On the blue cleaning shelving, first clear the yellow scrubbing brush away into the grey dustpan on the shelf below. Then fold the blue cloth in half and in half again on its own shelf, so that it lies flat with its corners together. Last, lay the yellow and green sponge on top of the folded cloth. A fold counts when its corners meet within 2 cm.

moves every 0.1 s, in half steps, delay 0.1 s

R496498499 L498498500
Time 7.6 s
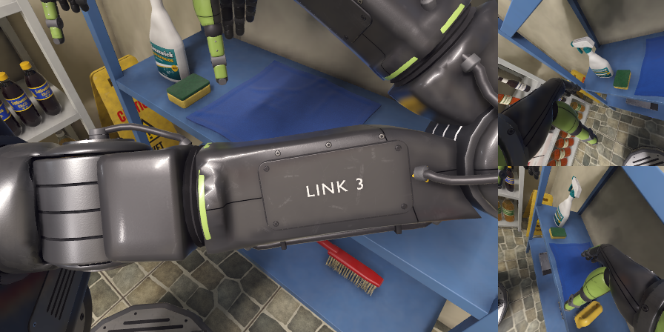C548 R489554354500600501495499600096t515488623i521606624m504606625r487607622l472604602e545545293 L424555385500600500507500400096t515512623i521394624m504394625r487393622l472396602e349509350

R496502499e500506502 L498502500
R498512500e500518502 L498514498e502516500
R498526500e500532502 L498530498e502530500
R498540500e502552513 L498542500e502540500
R498550500e502582539 L498550500e502546502
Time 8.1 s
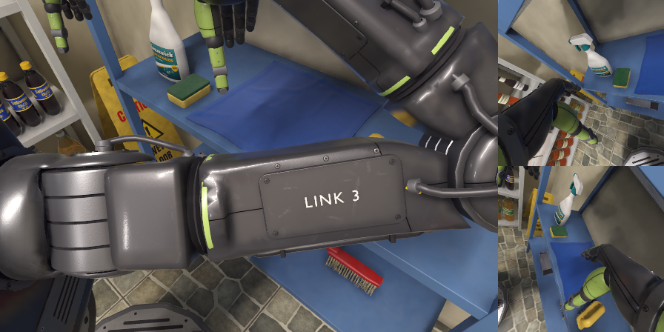C548 R489560354500600501495499600096t515488623i521606624m504606625r487607622l472604602e546552294 L424561385500600500507500400096t515512623i521394624m504394625r487393622l472396602e349515350

R498548500e501578537 L498548500e502546502
R498544502e500560520 L498544502e502544502
R498538500e500540498 L496538499e502540500
R496538497e500542500 L496538497e502540500
R496538497e500536492 L498538498e502542500
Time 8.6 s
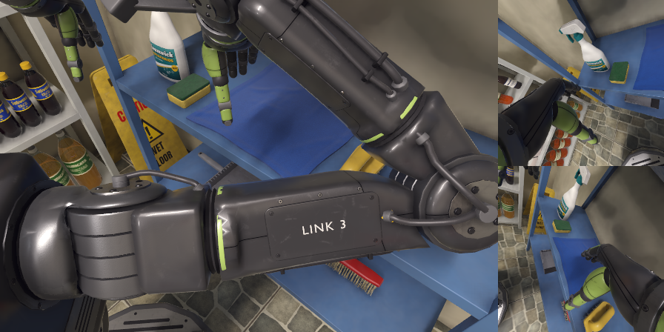C548 R489573353500600501495499600096t515488623i521606624m504606625r487607622l472604602e546568299 L424574385500600500507500400096t515512623i521394624m504394625r487393622l472396602e349527350

R496538499e500534492 L498540500e502540500
R498536502e499542504 L498538500e502538500
R498530502e499520484 L498532500e502536498
R498518502e498492459 L498520500e503530496
R496504499
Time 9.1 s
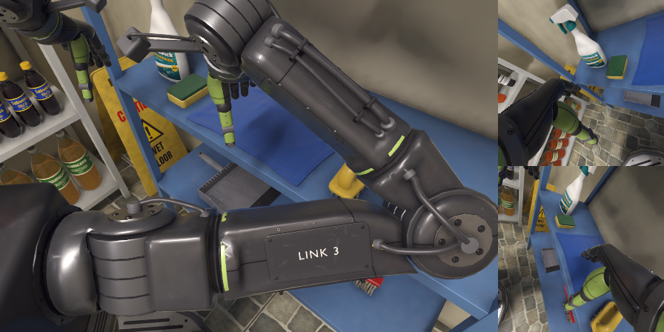C548 R489582354500600501495499600096t515488623i521606624m504606625r487607622l472604602e546575297 L424583385500600500507500400096t515512623i521394624m504394625r487393622l472396602e349536350

hold
hold
hold
hold
R503498495502492498500t500509501i500491501m500491500r500491500l500493504e501566566
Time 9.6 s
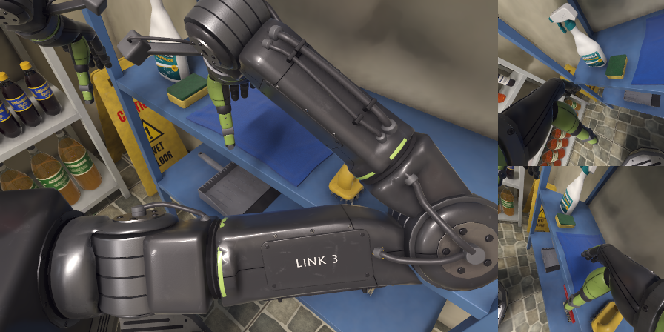C548 R489582354500600501495499600096t515488623i521606624m504606625r487607622l472604602e545573293 L424583385500600500507500400096t515512623i521394624m504394625r487393622l472396602e349538350

R515500489506488501500t500512501i500488501m500488500r500488500l500491505e494618601 Le500500500
R525506489505488503500t500512501i500486501m500488500r500488500l501491504e486614579
R532508484505486503500t500512500i500489500m500488500r500488500l501490504e486586528
R533504478506480501500t500512500i500488500m500488500r500488500l500492503e494566489
R538506475508478502500t500512500i500489500m500488500r500488500l500490502e494560468
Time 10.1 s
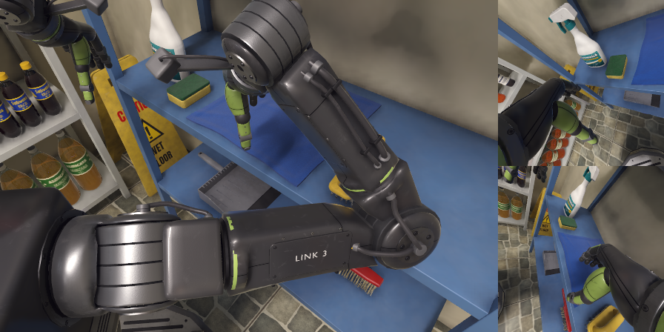C548 R495583351497600506482493598071t515504624i521588626m504590625r488590622l473592608e543595308 L424583385500600500507500400096t515512623i521394624m504394625r487393622l472396602e349538350

R544508472509476504500t500503500i500500499m500499500r500494500l500494501e489560463
R553510468509472504500t500512499i500496499m500497499r500495500l500494500e488564457
R560510467512468502500t500503500i500497500m500496500r500497500e485558454
R563508470512468502500t500503500m500495500e487546453
R569508479510466502500t500500501i500499500m500500501l500499500e491528453
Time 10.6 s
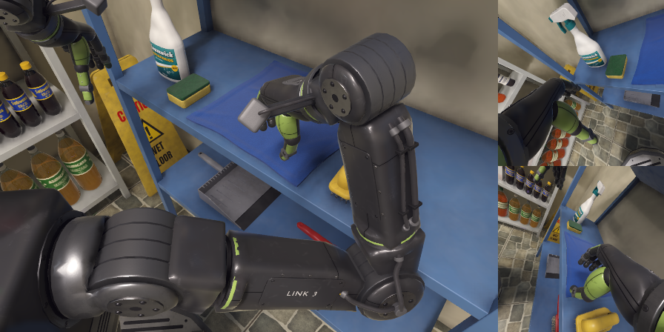C548 R511586342490598516455481587049t515516624i521579625m504580625r488580622l472582610e540614295 L424583385500600500507500400096t515512623i521394624m504394625r487393622l472396602e349538350

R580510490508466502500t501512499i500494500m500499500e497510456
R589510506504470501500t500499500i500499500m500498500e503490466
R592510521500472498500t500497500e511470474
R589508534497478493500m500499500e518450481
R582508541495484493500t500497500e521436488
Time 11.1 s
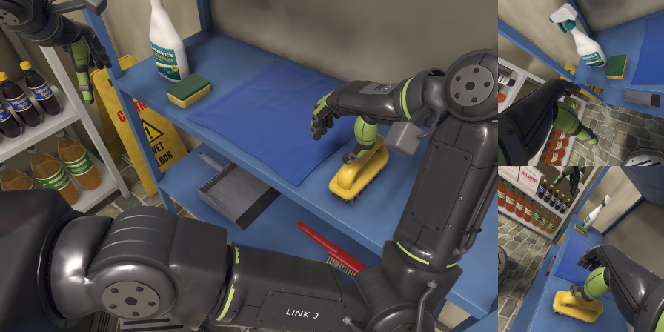C548 R535590344485598515433478571047t515516625i521577625m504578625r488579622l472581610e542609287 L424583385500600500507500400096t515512623i521394624m504394625r487393622l472396602e349538350

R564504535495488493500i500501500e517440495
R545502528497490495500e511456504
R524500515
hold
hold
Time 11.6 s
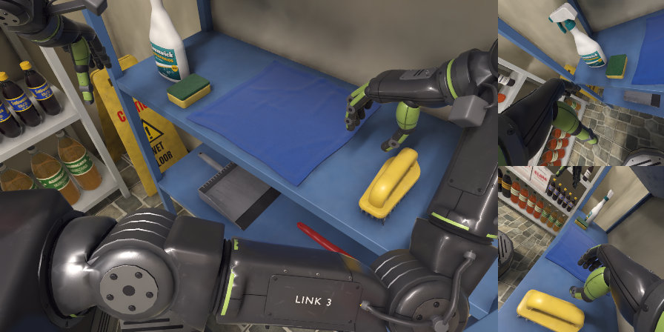C548 R546591350486598512428482567049t515515624i521578625m504578625r488579622l472581610e544600287 L424583385500600500507500400096t515512623i521394624m504394625r487393622l472396602e349538350

R496498501500500498500
R498498500501500496500
R510496492498502489500
R520494484498506479500
R527494479498508471500e501488484
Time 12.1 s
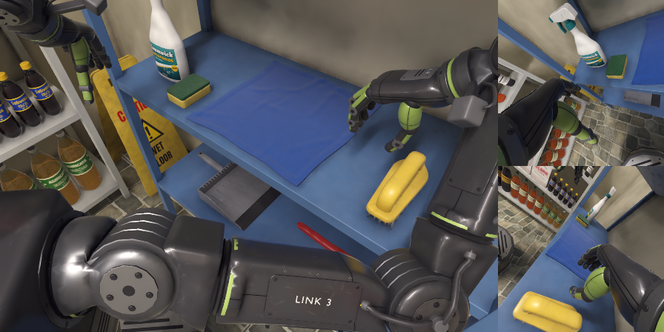C548 R549590348495599511428488568049t515515624i521578625m504578625r488579622l472581610e544600287 L424583385500600500507500400096t515512623i521394624m504394625r487393622l472396602e349538350

R532494474498508469500e502482472
R529498475498506471500e499490473
R525508478497506473500e497502477
R517522487500504482500
R507532495
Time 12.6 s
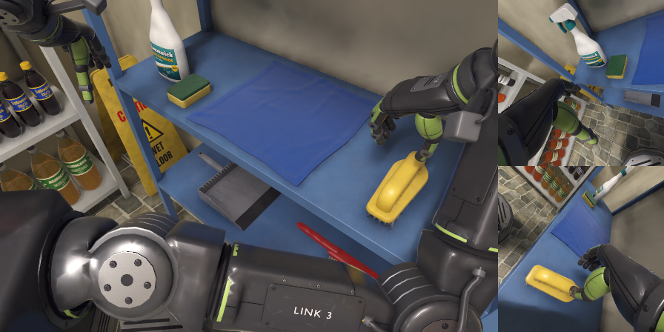C548 R557593343520598510432507573049t515515624i521578625m504578625r488579622l472581610e544599280 L424583385500600500507500400096t515512623i521394624m504394625r487393622l472396602e349538350

R500538498
R496538499
R496536499
R498532502
R498524502t501503500
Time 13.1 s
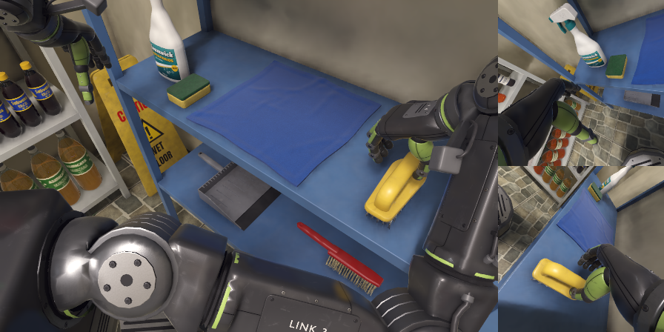C548 R558603342520597509432507573050t515514624i521578625m504578625r488579622l472581610e542604275 L424583385500600500507500400096t515512623i521394624m504394625r487393622l472396602e349538350

Rt500501500
hold
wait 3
R498496502
R496494501t500501500
hold
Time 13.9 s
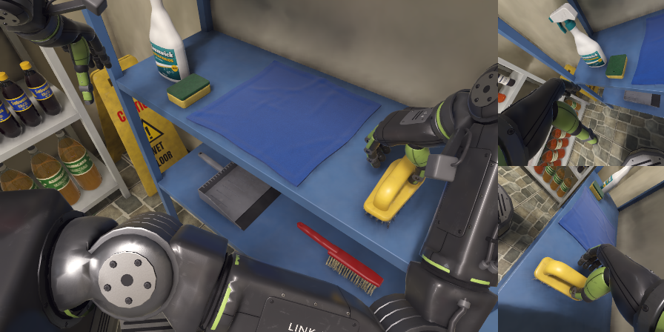C548 R557604342520597510432507573049t515515624i521578625m504578625r488579622l472581610e541605275 L424583385500600500507500400096t515512623i521394624m504394625r487393622l472396602e349538350

hold
hold
Rt500511500i500489500m500489500r500489500l500491500
Rt500512500i500488500m500488500r500488500l500490500
Rt500499500i500488500m500488500r500488500l500490499
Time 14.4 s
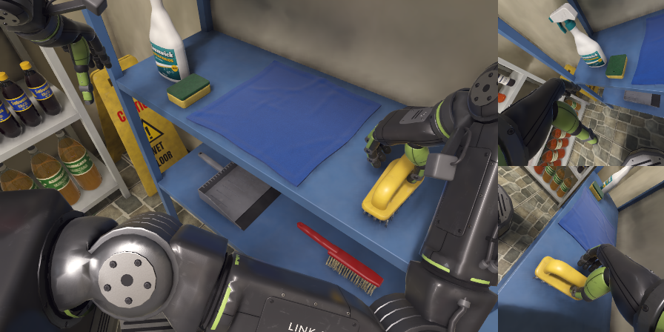C548 R557604342520597510432507573039t515519625i521573626m504573626r488574622l472576610e541605275 L424583385500600500507500400096t515512623i521394624m504394625r487393622l472396602e349538350

Rt500502500i500499500m500499500l500493499
Rt501508498i500497499m500499499r500495500l500493500
Rt501516497i500496499m500499499
Rt500503500i500497500m500496500
Rt499495501i500497501m500496501r500499500
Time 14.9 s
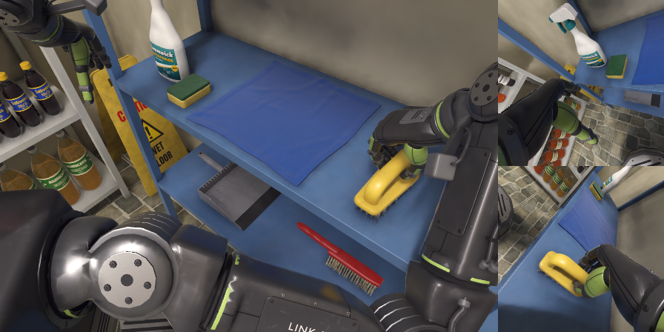C548 R557604342520597510432507573019t516531623i521564625m504566625r487565622l472565609e541605275 L424583385500600500507500400096t515512623i521394624m504394625r487393622l472396602e349538350

Rt499498500i500501500m500501500r500498499l500499500
Rt500508498i500497499m500499499r500498499l500501500
Rt501515497i500494498m500498499r500497499
Rt501514497i500493498m500496499l500498500
Rl500496500
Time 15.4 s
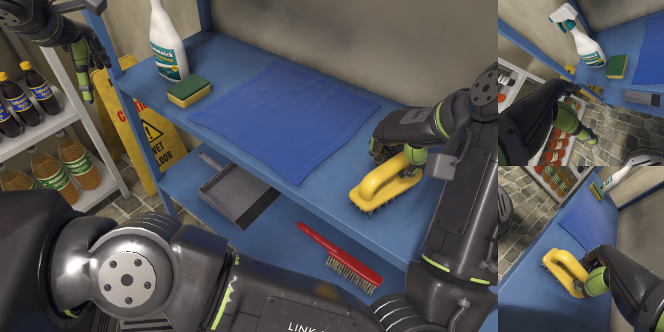C548 R557604342520597510432507573016t516532623i521562625m504563625r487563622l472565609e541605275 L424583385500600500507500400096t515512623i521394624m504394625r487393622l472396602e349538350

Ri499493498
hold
Rl500499500
Rt500511497
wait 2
R496472499
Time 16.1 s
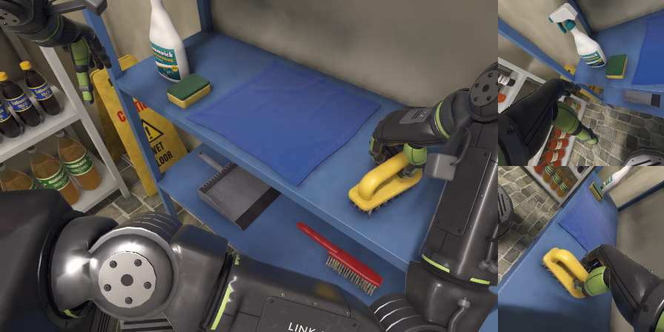C548 R557604342520597510432507573015t516532623i520562625m504563625r487563622l472561609e541605275 L424583385500600500507500400096t515512623i521394624m504394625r487393622l472396602e349538350

R489448494500500502500
R467448481499498506500
R444462466500496510500t499508497i500496499m500498499r501497499l500499500e498498487
R428478455501496515500t499508498e491510465
R417490447501496516500e484520456
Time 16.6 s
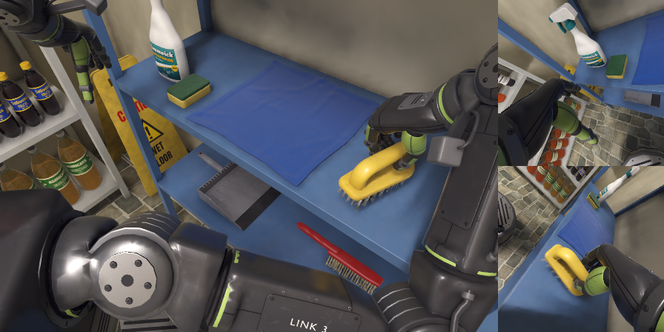C548 R548594337515598510430503571014t516533623i520561624m504562624r487563622l472560609e542603274 L424583385500600500507500400096t515512623i521394624m504394625r487393622l472396602e349538350

R411496443500496518500m500498500e480528457
R411498445500494520500e479532463
R411500445500494520500t498508498e476534467
R413506446500496518500t498507498r500498499e472538466
R418526451500496518500t498506498i500497499e460540445
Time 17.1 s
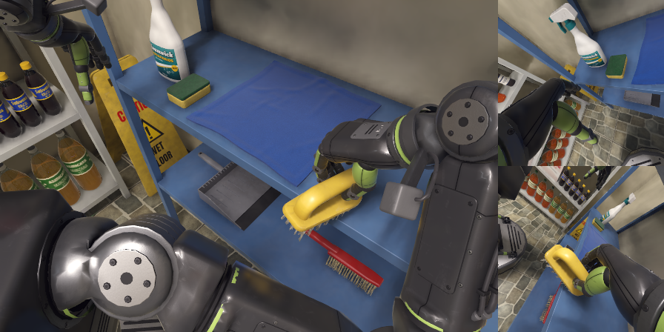C548 R524594322498599512427491568014t516533624i520561624m504562625r488563621l472560609e535612264 L424583385500600500507500400096t515512623i521394624m504394625r487393622l472396602e349538350

R427548459499496516500t498505499i500498500m500499500e445546428
R446572473500498512500t498504499r500498500e435556440
R466590487500498510500r500499500e424558440
R482600498t499504499i501498500e423552446
R491602502502500502500t499502499i501499500m500500499e425546458
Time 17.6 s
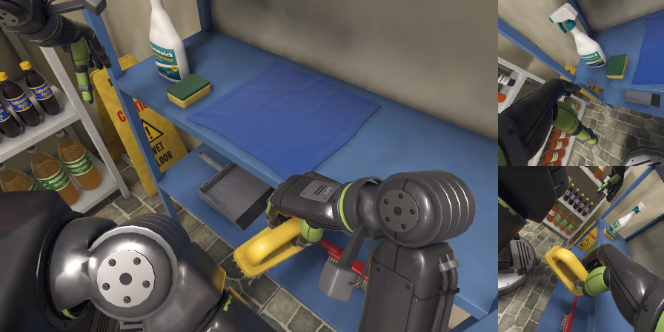C548 R510613314487599511427483566015t515532624i521561625m504562625r487564622l472560609e517626248 L424583385500600500507500400096t515512623i521394624m504394625r487393622l472396602e349538350

R495600505r500499500e429530457
R495600505t499501500i500500499m500501500e434526464
R495600503502502500500t499502500e435534481
R495600505t500505499i499499499m500499500r500497499
R495600505t500507498i499498500
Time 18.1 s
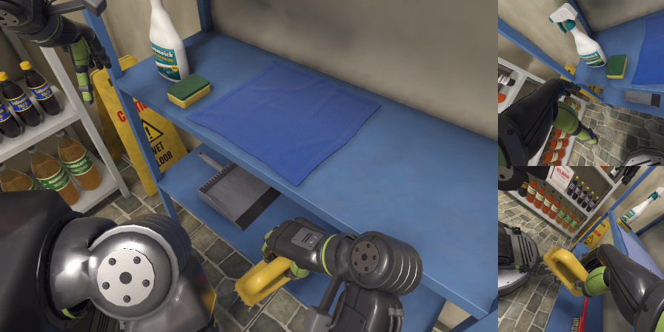C548 R509642315486598513428481567017t514531624i521562625m504563625r487564622l472560609e499635241 L424583385500600500507500400096t515512623i521394624m504394625r487393622l472396602e349538350

R495600505i500497500m500498499
R495598505502502500500e462506488
R495598505i500496499e470500488
R495600503t500505499m500499500
R494600509500502500500r501499500
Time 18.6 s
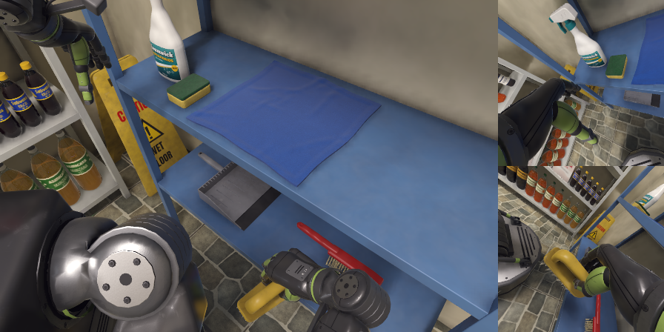C548 R508671316485598513429480567016t515532624i521562625m504562625r487563621l472560609e487640240 L424583385500600500507500400096t515512623i521394624m504394625r487393622l472396602e349538350

R488594520500504500500
R476586536502506500500i500498500e484522519
R464564556502508500500t500504499e506508511
R455542572500510498500e527498507
R447520583500512498500t501503499i500498499m500500501e536498513
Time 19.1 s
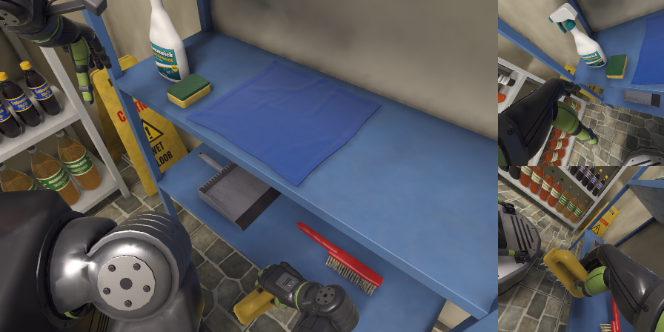C548 R502694326485598514432480571016t515531624i521562626m504562625r488563622l472560609e487644244 L424583385500600500507500400096t515512623i521394624m504394625r487393622l472396602e349538350

R443504589502512500500t501502499m500501500r500499500e530506524
R441496590502512500500t501502500i500499500m501500500e511522539
R441494590502514500500t500502500i500499500e490536549
R443494591502514500500t500506499i500497499m500499499r500498499e478544557
R443496591502512500500t500506499e490536561
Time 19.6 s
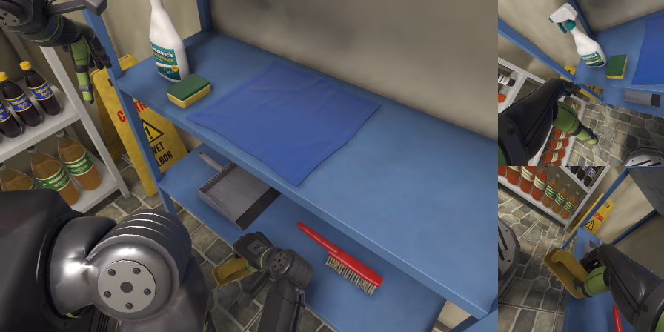C548 R487696350487598516441480578017t515530624i521562626m505563625r488563622l472560609e488651256 L424583385500600500507500400096t515512623i521394624m504394625r487393622l472396602e349538350

R443496589502512500500t500505499m499499500r500499500l501499500e496530562
R445498589502512500500t500504499i500498500e487530567
R447498591502512500500e494526572
R453498592502510500500t500503499e490524578
R467498595502508500500t500502500i500498500e487522587
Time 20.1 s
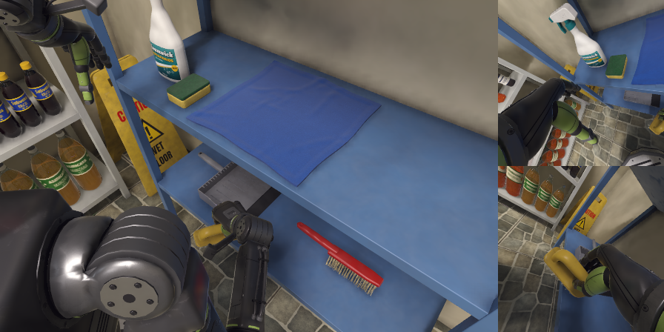C548 R472697375489598518450479584016t515531624i521562626m504562625r488563622l473559609e486659276 L424583385500600500507500400096t515512623i521394624m504394625r487393622l472396602e349538350

R479498602502508500500e506512593
R496500603t500502500i500499500e515502597
R510500602
R518500602t500502499
R523500600
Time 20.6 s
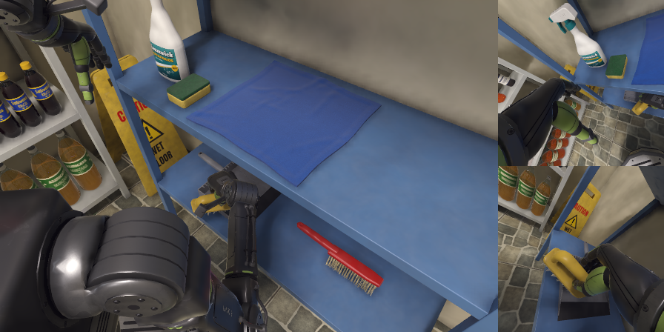C548 R470697404489598519453478586017t515530625i521562626m504562625r488563622l473559609e488659303 L424583385500600500507500400096t515512623i521394624m504394625r487393622l472396602e349538350

R523500598
R523502597
R518512581498500498500t500502500
R512522564496500497500
R503528546495500497500
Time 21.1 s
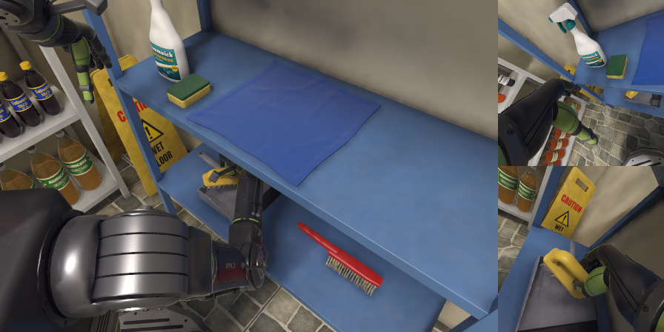C548 R476700429490598517453480586018t515529625i521562626m504562625r488563622l473559609e488651328 L424583385500600500507500400096t515512623i521394624m504394625r487393622l472396602e349538350

R500528533497502495500
R499518516
R500504502500500500500
R498496498500500500500
hold
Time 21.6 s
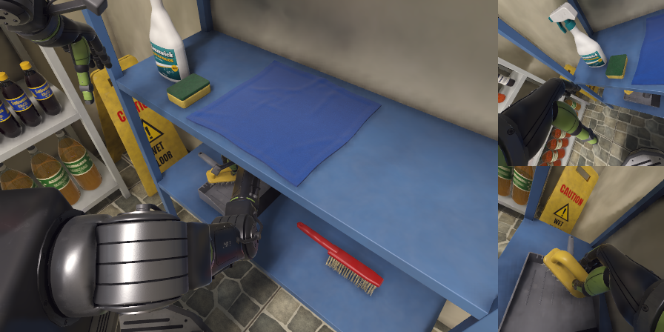C548 R477706435492599515454483587018t515529625i521562626m504562625r488563622l473559609e486648335 L424583385500600500507500400096t515512623i521394624m504394625r487393622l472396602e349538350

hold
hold
hold
R500496498
R501496496
hold
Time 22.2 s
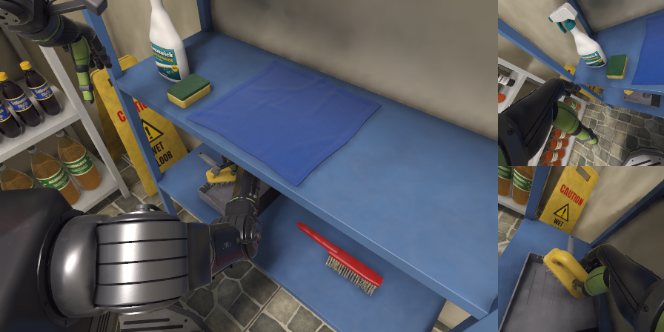C548 R477705435492599515454483587018t515529625i521562626m504562625r488563622l473559609e486648334 L424583385500600500507500400096t515512623i521394624m504394625r487393622l472396602e349538350

hold
hold
R507510497498500498500
R513522495496500497500
R518526493495498497500
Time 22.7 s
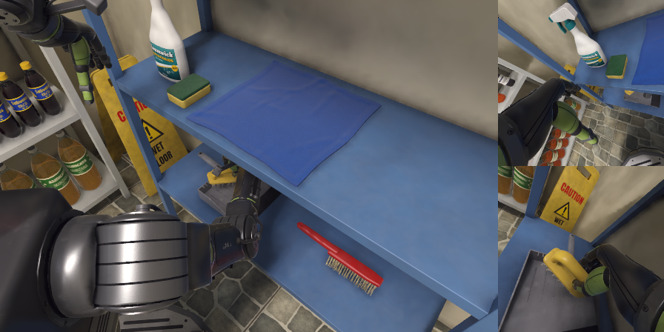C548 R479708434493599513454485587018t515529625i521562626m504562625r488563622l473559609e486647335 L424583385500600500507500400096t515512623i521394624m504394625r487393622l472396602e349538350

R518524493495498497500
R517522495496500497500
R515522495496500497500
R509512496
hold
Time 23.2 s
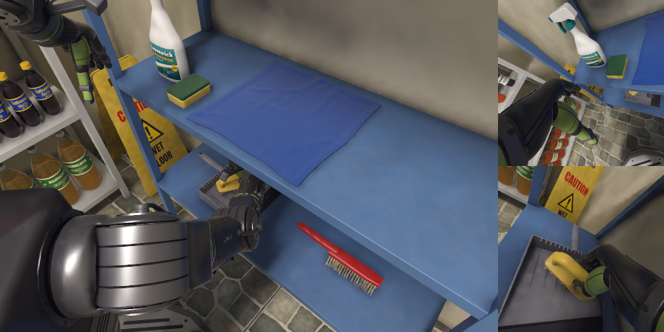C548 R483715432495599509453489587017t515530625i521562626m504562625r488562622l473559609e487645339 L424583385500600500507500400096t515512623i521394624m504394625r487393622l472396602e349538350

Rr500499500
hold
Rt500501499
Rt500501500i500499500r500501500
Rt500499500i500501500m500501500r500502500l500501500
Rt500497500i500504500m500504500r500504500l500504500
Rt500495500i500506500m500506500r500506500l500506500
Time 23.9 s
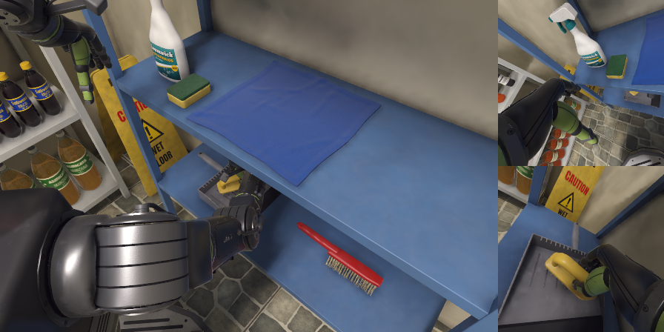C548 R483715432495599509453489587019t515529625i522563626m504562625r488563622l473559609e487645338 L424583385500600500507500400096t515512623i521394624m504394625r487393622l472396602e349538350

Rt500484499i499513499m500516500r500512500l500516500
R500498500t500487500i499517499m500513500
Rt500491500i500511499r500510500l501512500
Rt500498500i500504500r500506500l500508499
hold
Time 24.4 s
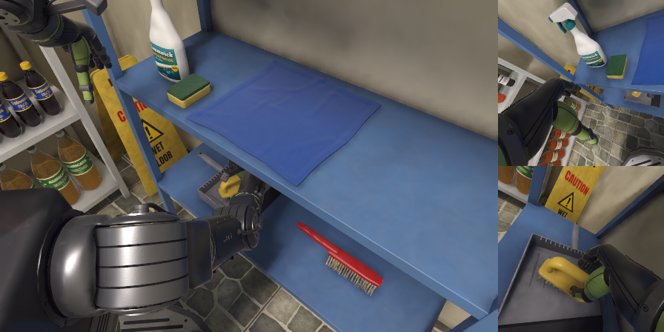C548 R483715433495599509453489587050t515514625i521580625m504578625r488576622l473577610e487645339 L424583385500600500507500400096t515512623i521394624m504394625r487393622l472396602e349538350

hold
hold
R499468494504500501500 Lt500495501i500505501m500506500r500506500l500504502
R498438487507500504500 Lt500489501i500512501m500512500r500512500l500509505
R497420473511502506500 Lt500488501i500514501m500512500r500512500l500508504
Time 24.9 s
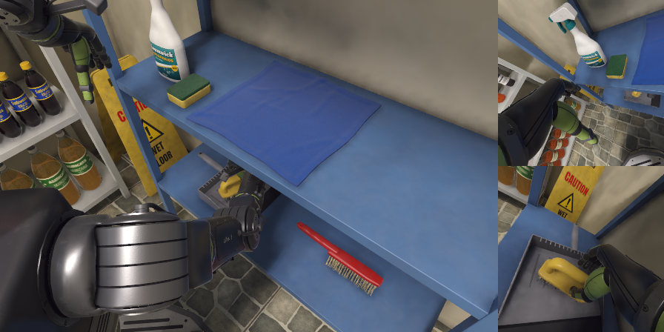C548 R483713432495599510453488587049t515515624i521579625m504578625r488579622l473581609e487646337 L424583385500600500507500400096t515511623i521396625m504395625r487394622l472396603e349538350

R493416454511502508500e517536424 Lt500487500i500512500m500512500r500512500l500506503
R486432428509500506500e512538409 Lt500488500i500511500m500512500r500512500l501508503
R480458408505500503500e510536400 Lt500488500i500511500m500512500r500512500l501508503
R476482397502500502500e504530397 Lt500487500i500511500m500512500r500512500l501510502
R476498395 Lt500488500i500511500m500512500r500512500l500513500
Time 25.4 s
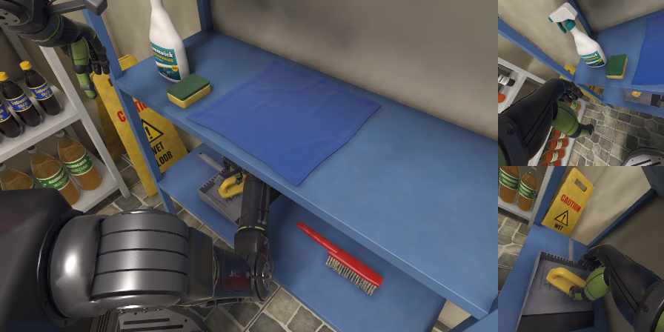C548 R480695418490598519454479586049t515515624i521579625m504578625r488579622l473581609e492656314 L424583385500600500507500400061t515492624i521416626m504415625r488415622l473410609e349538350

R476504395500500502500 Lt500490500i500505500m500507500r500505500
R476506395 Lt500498500i500506500m500505500r500505500l499508499
R484504395 Lt500498500m500503500r500503500l500504500
R497502395500496500500e502488398 Lm500501500
R513500396500494500500e514478401 Lt500492498i500505499m500503499
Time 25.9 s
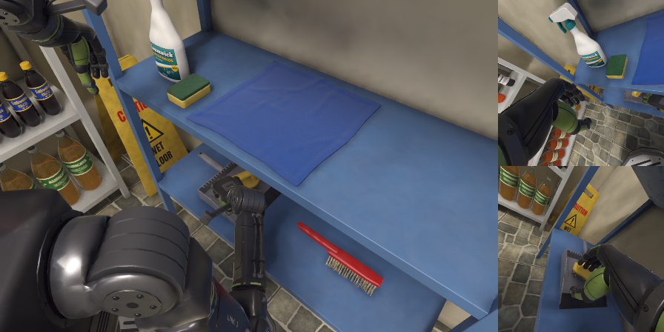C548 R474696386490597520454478586049t515515624i521579625m504578625r488579622l473581609e491658279 L424583385500600500507500400038t515480624i521428626m504427625r488426622l472425609e349538350

R526498399500492502500e528466404 Lt500498500i500501500m500501500
R540496402500490502500e538454412 Li500499500
R547494408500490500500e541446418 Lt500503501
R553492411500490500500e540442424
R555492411500488502500e533440429
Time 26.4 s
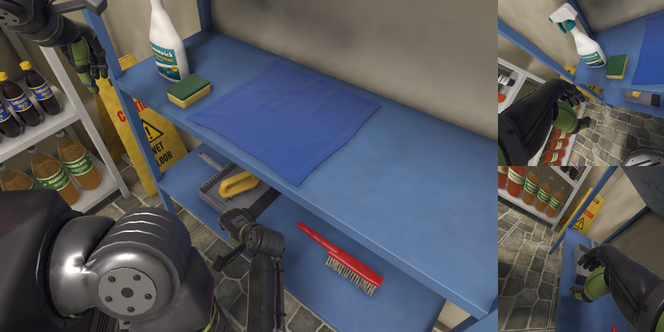C548 R483695359488597520447477581049t515515624i521579625m504578625r488579622l473581609e500645255 L424583385500600500507500400035t515478624i521428625m504428625r488427622l473426609e349538350

R555492409500488502500e521442435
R557494411500490500500
R555492411500490500500
R554488413500488502500e493456454 L500498502
R553476417500490502500e471478462 L502500502500502500500
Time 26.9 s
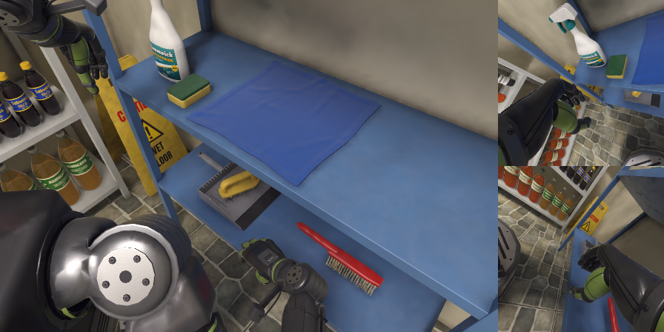C548 R498692334485597519439475575049t515515624i521579625m504578625r488579622l473581609e502630239 L424583385500600500507500400035t515478624i521428625m504428625r488427622l473426609e349538350

R550458424500492500500e455496469 L506502501500506500500
R538434442498494500500e455506481 L510502500500508500500
R526414462e463512492 L516500501500510500500
R516402483496500499500e475518503 L520502502500512500500
R509396496496502499500e490518510 L520504500500514498500
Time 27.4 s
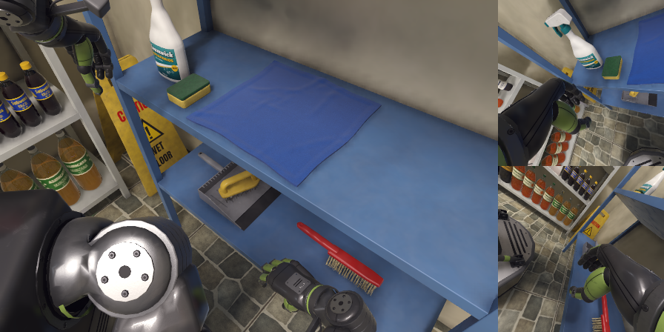C548 R509678318483597519435474571049t515515624i521579625m504578625r488579622l473581609e493630233 L426583385499600500501500400035t515478624i521428625m504428625r488427622l473426609e350538351

R506394499496502499500e508510510 L521502498500514498500
R504394501496504499500e520506514 L520502500500514500500
R504394503496504499500e531504518 L522502500500514500500
R504394503496504499500e544488513 L520502500500512500500
R506394501 L520502500498512500500
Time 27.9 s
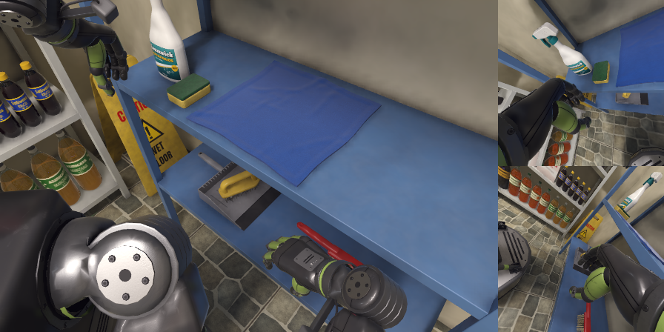C548 R511646317485597518436477574049t515515624i521579625m504578625r488579622l473581609e498631237 L434584384500600501487501401035t515478624i521428625m504428625r488427622l473426609e354540352

R506394501498504500500 L520502500498514498500
R504394503498504500500 L520502500500514498500
R503394505496506499500e567474532 L520502500500514500500
R508398512496512499500e568472538 L525506505500516500500
R510404522494522499500e567466540 L528512512500518500500
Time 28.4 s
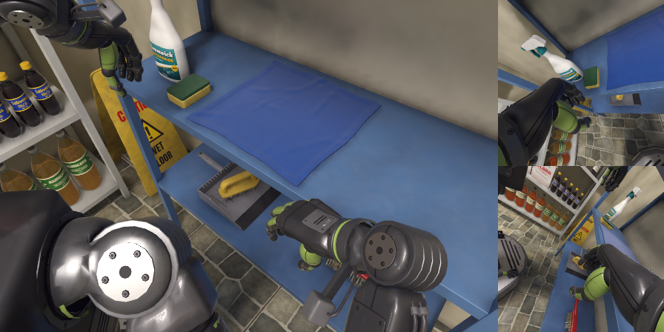C548 R513617317487598517439479576049t515515624i521579625m504578625r488579622l473581609e515622241 L440585384500600500474500404035t515478624i521428625m504428625r488427622l473426609e357542354

R510428531492530500500e557470540 L527516518500520500500
R509454536492534500500e543476531 L526518522500520500500
R508474540492538498500e533486531 L524518523498516500500
R508484540492538498500e529490530 L520518524498514498500
R508494540494536499500e522490525 L520520524500514498500
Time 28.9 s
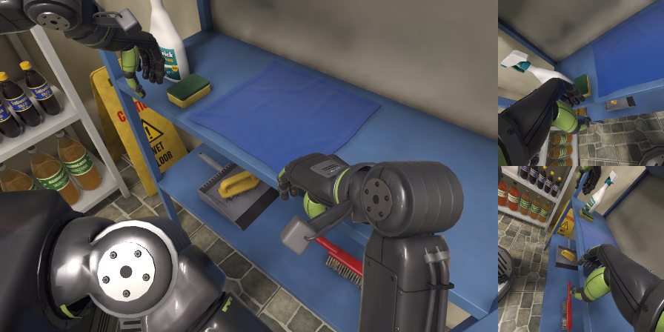C548 R516603325492599513464485592049t515515624i521579625m504578625r488579622l473581609e527615251 L448590389499600499458499409035t515478624i521428625m504428625r488427622l473426609e362548357

R506500540494536499500e521496529 L520518524500514500500
R506500540494536499500e521490527 L518518524500514500500
R506502540494536499500e521486527 L518518524500514500500
R507502538492536498500e524486533 L518518524500514500500
R507502538492536498500e524480531 L518518524500514500500
